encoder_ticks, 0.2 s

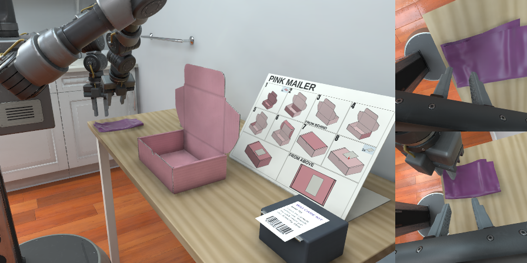R joints 128 25 -124 138 -21 1 -71, 363 -36 136, -1 57 -82, 100 1 0, 40. L joints 116 7 -106 138 -63 8 98, 329 80 63, 0 0 -100, 85 -52 0, 32. Torso joints 605. Base. Camera 69 -1195 425, 46 82 -34, 87 -49 0
3503,2338,637,3616,1805,2063,1241,40,3366,2127,847,3617,1331,2144,3164,32,605,0,0,2048

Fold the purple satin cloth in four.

3503,2338,638,3616,1805,2064,1241,40,3360,2121,841,3617,1333,2134,3048,32,604,0,0,2048
